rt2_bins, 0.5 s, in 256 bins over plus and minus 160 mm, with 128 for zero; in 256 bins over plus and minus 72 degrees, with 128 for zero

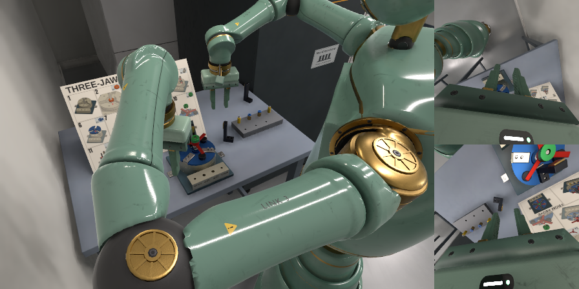R 467 -130 180, 0 0 -100, 78 62 0, 32. L 400 263 277, -1 0 -100, 96 28 -1, 28. Base. Camera 136 562 685, 33 -67 -67, -90 -44 0

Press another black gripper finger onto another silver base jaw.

0 120 107 100 129 129 219 180 128 128 128 128 128 128 189 128 128 128
